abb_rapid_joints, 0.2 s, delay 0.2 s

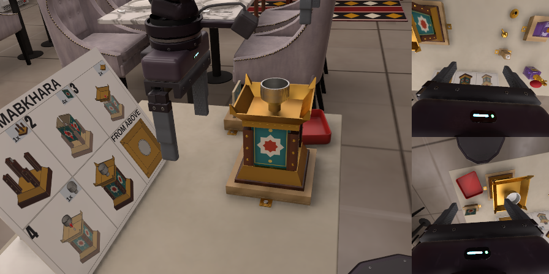R joints 169 13 -129 111 -45 66 -170, 374 -45 1087, 0 0 -100, 4 100 0, 110. L joints -28 143 31 92 -78 44 124, 495 332 1021, 0 0 -100, 0 100 0, 110. Torso joints 605. Camera 297 763 1296, 31 -79 -53, -94 -32 -8
T_ROB_R: MoveAbsJ [169.1,13.4,-129.5,111.3,-44.7,65.5,-170.1], vmax, fine, tool0;
T_ROB_R: g_MoveTo 110.0;
T_ROB_L: MoveAbsJ [-28.1,142.7,31.1,91.8,-77.9,44.2,124.3], vmax, fine, tool0;
T_ROB_L: g_MoveTo 110.0;
Set_torso [605.0];

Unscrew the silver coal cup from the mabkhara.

T_ROB_R: MoveAbsJ [165.2,11.0,-126.2,107.6,-47.5,64.3,-158.3], vmax, fine, tool0;
T_ROB_R: g_MoveTo 104.0;
